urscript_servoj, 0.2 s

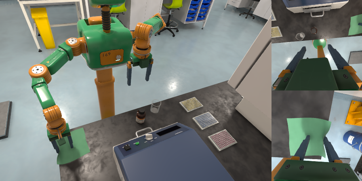R joints 78 55 -89 67 -98 74 12, 433 -336 16, 11 -5 -99, 4 -100 6, 49. L joints 134 5 -115 61 137 -97 49, 376 45 272, 0 0 -100, 0 -100 0, 80. Torso joints 874. Camera 846 -217 735, -63 34 -70, 41 91 7
servoj([1.3528, 0.9568, -1.5467, 1.1775, -1.7055, 1.2880, 0.2023]) # right
rq_move(100) # right
servoj([2.3423, 0.0917, -2.0023, 1.0597, 2.3893, -1.7014, 0.8523]) # left
rq_move(0) # left
set_torso([0.874])

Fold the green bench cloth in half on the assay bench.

servoj([1.3522, 0.9539, -1.5453, 1.1683, -1.7048, 1.2882, 0.1957]) # right
rq_move(98) # right
servoj([2.3394, 0.0840, -2.0017, 1.0451, 2.3897, -1.7070, 0.8477]) # left
